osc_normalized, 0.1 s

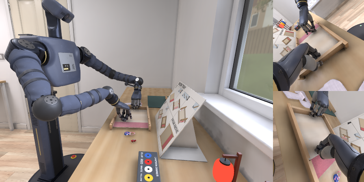R 451 41 23, 1 1 -100, 61 79 1, 0, tips 12 48 122, 21 48 125, 3 49 124, -12 51 122, -28 87 110. L 469 257 24, -4 -4 -100, -8 100 -3, 6, tips 15 -34 124, 21 -55 125, 4 -54 125, -13 -52 121, -27 -52 108. Base. Camera 727 -731 408, -23 94 -24, 97 24 2

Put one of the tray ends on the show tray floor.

[0.000, 0.000, 0.000, 0.000, 0.000, 0.000, 0.99, 0.000, 0.000, 0.000, 0.000, 0.000, 0.000, 0.000, 0.000, 0.000, 0.000, 0.000, 0.000, 0.000, 0.000, 0.000, 0.000, 0.000, -0.017, 0.000, 0.000, 0.000, 1.00, 0.000, 0.000, 0.000, 0.000, 0.000, 0.000, 0.000, 0.000, 0.000, 0.000, 0.000, 0.000, 0.000, 0.000, 0.000, 0.000, 0.000, 0.000]
